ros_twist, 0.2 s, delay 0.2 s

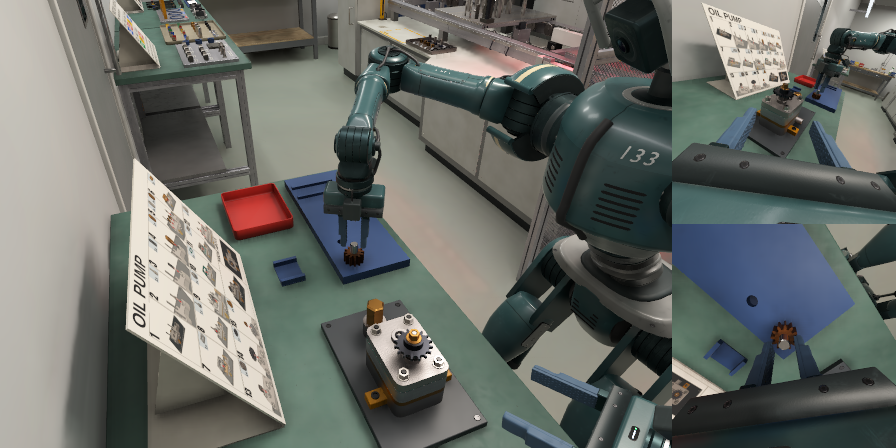R 427 -231 73, 1 0 -100, -86 51 -1, 29. L 395 219 138, 45 -88 -13, -89 -46 -1, 75. Base. Camera 725 446 631, -29 -76 -57, -93 37 -2

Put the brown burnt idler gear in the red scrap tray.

right_twist: {linear: {x: 0.002, y: 0.001, z: -0.014}, angular: {x: 0.00, y: 0.00, z: 0.00}}
right_gripper: {position: 0.029}
left_twist: {linear: {x: 0.000, y: 0.000, z: 0.000}, angular: {x: 0.00, y: 0.00, z: 0.00}}
left_gripper: {position: 0.075}
cmd_vel: {linear: {x: 0.000, y: 0.000}, angular: {z: 0.00}}
